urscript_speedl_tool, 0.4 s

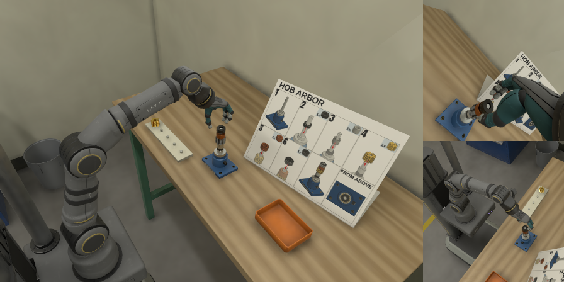R 25 594 785, 2 100 0, 84 -1 54, 43, tips 13 13 105, 19 69 106, 5 69 105. Base. Camera 781, 1 65 76, 100 -1 0

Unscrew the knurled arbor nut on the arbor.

speedl(in_tool([-0.010, 0.013, 0.007, 0.01, 0.00, 0.62]), a=5)
rq_move(101)
set_thumb([0.000, 0.000, 0.000])
set_index([0.000, 0.000, 0.000])
set_middle([0.000, 0.000, 0.000])
set_base([0.000, 0.000, 0.000])
